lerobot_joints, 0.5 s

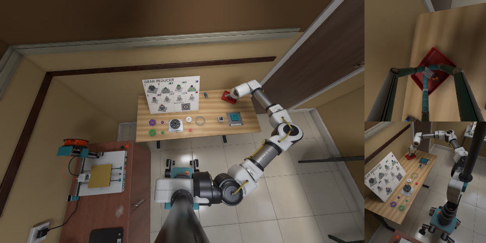R joints 109 55 -116 74 -99 53 42, 759 -431 826, 47 -15 -87, -83 27 -49, 16, tips 0 -8 199, 15 9 199, -15 9 199. Torso joints 256. Base. Camera 141 -9 1754, 36 1 -93, 1 -100 -1
{"j1.pos": 109.2, "j2.pos": 55.4, "j3.pos": -116.1, "j4.pos": 73.6, "j5.pos": -98.7, "j6.pos": 52.8, "j7.pos": 41.8, "grip.pos": 9, "thumb_x.pos": 0.0, "thumb_y.pos": -8.1, "thumb_z.pos": 198.9, "index_x.pos": 14.5, "index_y.pos": 8.9, "index_z.pos": 199.2, "middle_x.pos": -15.1, "middle_y.pos": 9.2, "middle_z.pos": 199.4, "t1.pos": 256.2, "forward.pos": 0.0, "left.pos": 0.0, "turn_left.pos": 0.0}

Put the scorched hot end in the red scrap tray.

{"j1.pos": 107.4, "j2.pos": 55.4, "j3.pos": -116.2, "j4.pos": 73.5, "j5.pos": -99.8, "j6.pos": 50.7, "j7.pos": 42.9, "grip.pos": 1, "thumb_x.pos": 0.0, "thumb_y.pos": -8.1, "thumb_z.pos": 198.9, "index_x.pos": 13.0, "index_y.pos": 8.5, "index_z.pos": 198.7, "middle_x.pos": -13.6, "middle_y.pos": 8.7, "middle_z.pos": 198.9, "t1.pos": 256.3, "forward.pos": 0.0, "left.pos": 0.1, "turn_left.pos": 0.0}
